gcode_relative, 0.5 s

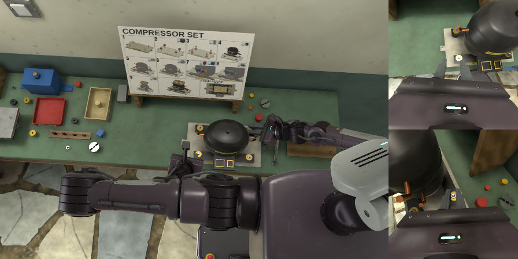R 431 73 58, 25 71 -66, 94 -33 0, 12. L 292 306 129, 56 -10 -82, -17 -98 1, 32. Base. Camera -15 275 1339, 32 2 -95, 5 -100 0

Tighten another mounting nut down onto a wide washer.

T1 G91 G1 X0.5 Y-0.1 Z0.5 A0.0 B-0.1 C1.4 S26.6
T2 G91 G1 X-0.4 Y-0.3 Z0.2
